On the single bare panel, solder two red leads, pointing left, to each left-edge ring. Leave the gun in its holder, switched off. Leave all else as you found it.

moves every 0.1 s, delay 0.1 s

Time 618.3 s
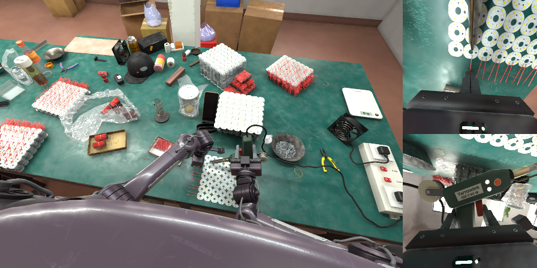C558 R547667339517522596404526511054e589616237 L494703335483599502489500401000e446621269 E512558

R499499499
hold
hold
L499498499
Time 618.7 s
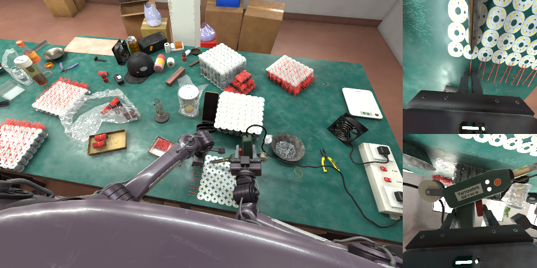C558 R547667339517522596404526511054e589616237 L495703335483599502489500401005e446621269 E512558

R498499501 L499494499
R497500502 L497490499
R497500503 L486490495
R498500503 L472491491
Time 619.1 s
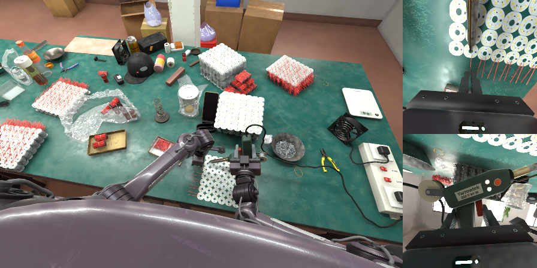C558 R546668340517522596404526511054e588616237 L494701335483599502489500401005e446621268 E512558

R498500502 L463496488500499499500
R498500502 L460500487500499497500
L457502486500499496500
L456502486499499496500
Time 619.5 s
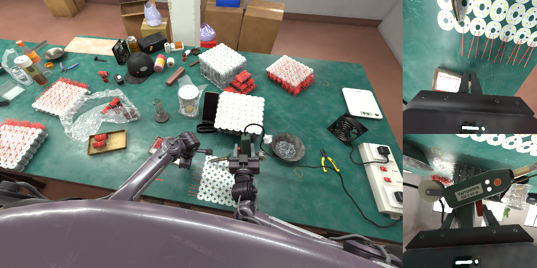C558 R546669341517522596404526511054e588616238 L480699330486599502490500401005e437623258 E512558

L457502485499499496500e487499475
L458503485500499496500
L457502486500499496500
L457500487499499496500
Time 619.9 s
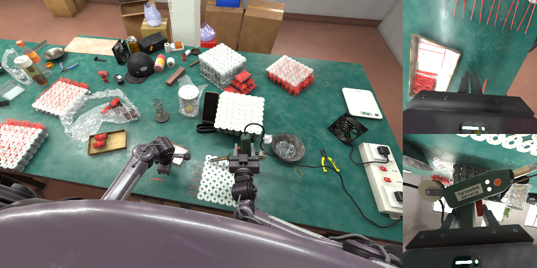C558 R546669342517522596404526511054e588616238 L461700324492600501491500400005e430623245 E512558

L458500486499499496500
L460501486500499497500e498498488
L470504490
L481506494
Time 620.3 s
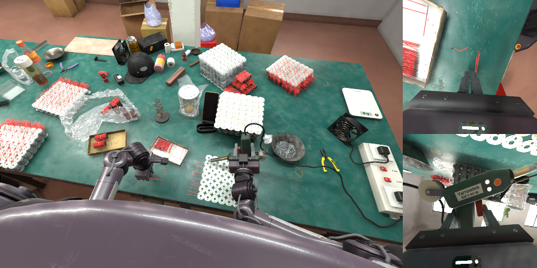C558 R546668342517522596404526511054e588616238 L442701318498600500492500400005e430622236 E512558

L491506496
L497505498
L500503499500500500500
L501502499
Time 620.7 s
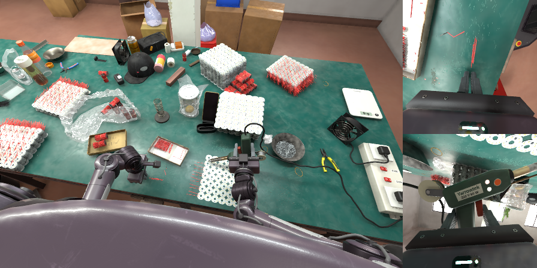C558 R546668342517522596404526511054e588616238 L437703317498600500493500400005e427621235 E512558

hold
hold
hold
L501501499
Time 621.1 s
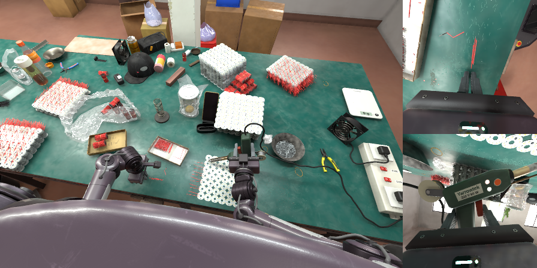C558 R546668342517522596404526511054e588616238 L437704317498600500493500400005e427621235 E512558

L503502498
L504501498
L506501499
L508502498
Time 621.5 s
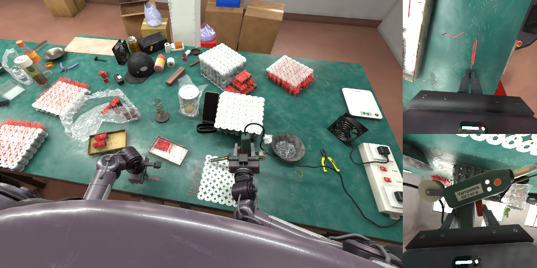C558 R546668342517522596404526511054e588616238 L437704317498600500493500400005e427621236 E512558

L509502498
L511502497
L514502496
L514502496
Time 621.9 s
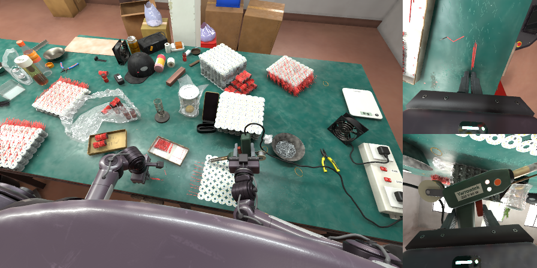C558 R546668342517522596404526511054e588616238 L440704317497600500493500400005e427621236 E512558

L513502497
hold
R500499499 L506503498
L504503498
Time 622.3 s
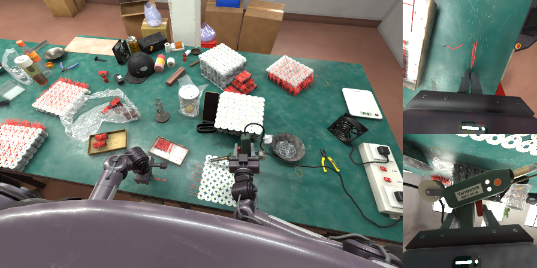C558 R546668342517522596404526511054e588616238 L443704316498600500493500400005e428621235 E512558

hold
hold
L502499498
L501496497
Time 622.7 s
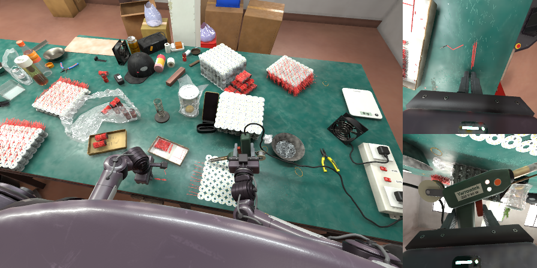C558 R546668342517522596404526511054e588617239 L443704316498600500493500400005e428621236 E512558

L498494496500502499500
L498494494500503500500
L499499495500502500500
L499503498
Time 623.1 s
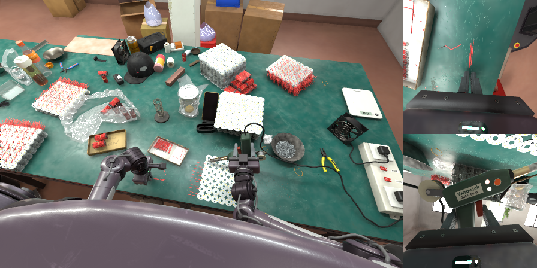C558 R546668342517522596404526511054e588616238 L443702314498600500490500401005e428621233 E512558

L500503500
L500502500
hold
hold
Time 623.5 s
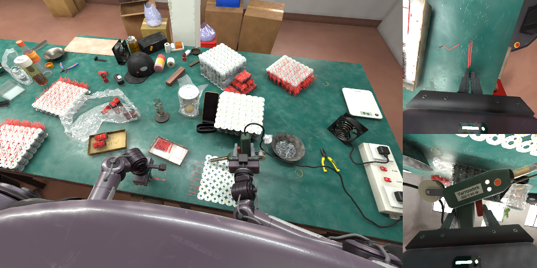C558 R546668342517522596404526511054e588617238 L442704314499600500489500401005e428621234 E512558

hold
L501500499
L502501499500499500500
L503501499
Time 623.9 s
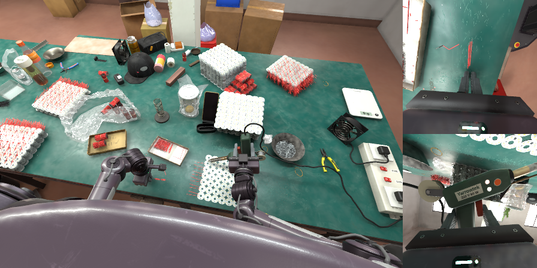C558 R546668342517522596404526511054e588616238 L443704314499600500489500401005e428621234 E512558

L504501498
L506501498
L507500498
L509500498
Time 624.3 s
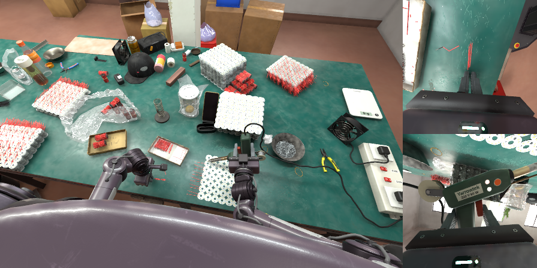C558 R546668342517522596404526511054e588617238 L444704314498600500490500400005e428621234 E512558

L510501499
L511501498
L511501498
L511501498e497500503
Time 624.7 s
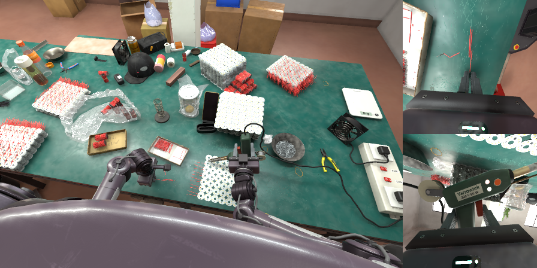C558 R546668342517522596404526511054e588617238 L447704314498600500490500400005e428621234 E512558

L510502497
L507502497
hold
hold
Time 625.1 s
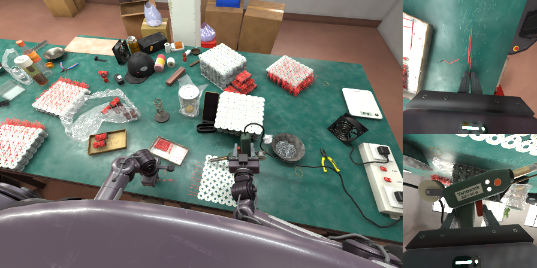C558 R546668342517522596404526511054e588617238 L451704314498600500490500400005e428621234 E512558

hold
L501503498
L500502499500500499495
hold
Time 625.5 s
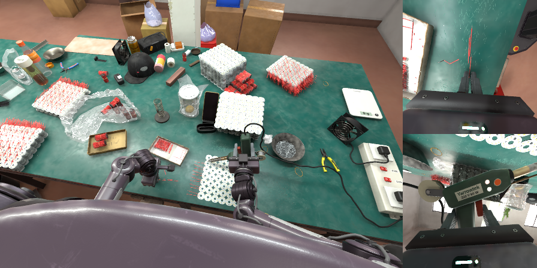C558 R546668342517522596404526511054e588617238 L450704314498600500490500400005e428621235 E512558

hold
hold
L500502500501500500500
L500498500
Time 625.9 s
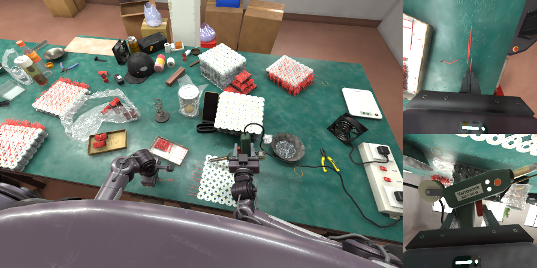C558 R546668342517522596404526511054e588617239 L450704314499600499490499400001e428621235 E512558

L501493502
L510488507
L523488512
L533492519500503503500
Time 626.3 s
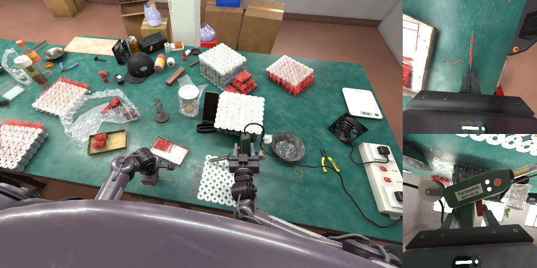C558 R546668342517522596404526511054e588616238 L452702315499600500490500400000e430622234 E512558

L538496525501505505500
L539497528502506505500
L538496528501506505500
L539495527501506505500
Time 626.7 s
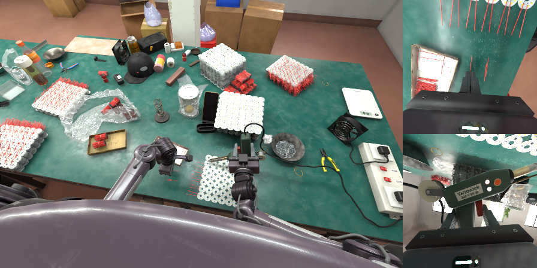C558 R546668342517522596404526511054e587616238 L468700326493600501484500401000e433623248 E512558

L540494527502506504500
L540495528502506504500
L539496527501505504500
L530500515501503503500
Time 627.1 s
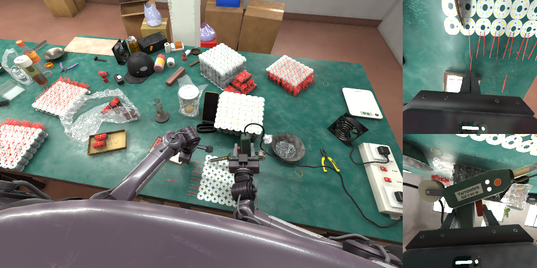C558 R546668341517522596404526511054e587616238 L486698338486599504475500403000e441622266 E512558

L519504500
L509506493
L503506492500500499500
L500505494
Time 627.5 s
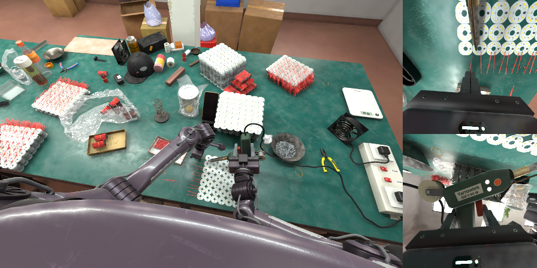C558 R545668341517522596404526511054e587616238 L495700341483598505472500404000e447620273 E512558

L499504496e499498504
hold
hold
hold
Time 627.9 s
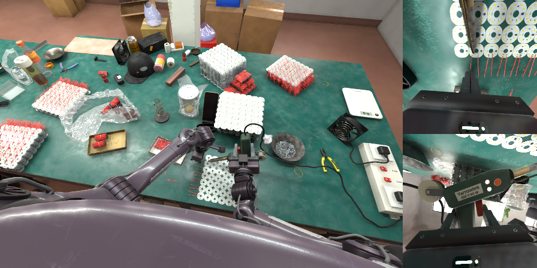C558 R546669341517522596404526511054e587617238 L496702340483599505472500404000e447620273 E512558

hold
L500499499
hold
hold
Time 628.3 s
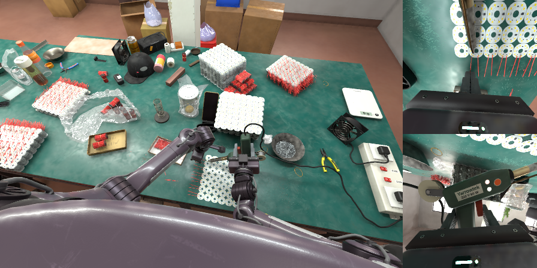C558 R546669341517522596404526511054e587617238 L496702340484599505472500404000e447620273 E512558

hold
hold
hold
R499499499 L499500495
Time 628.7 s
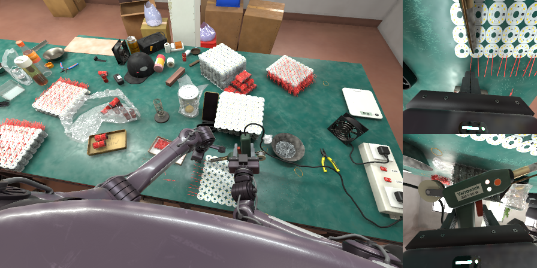C558 R546669341517522596404526511054e587617238 L496702340484599505472500404000e447620273 E512558

R498499498 L499501492
L498502493
R498500497 L498502497
L499501499
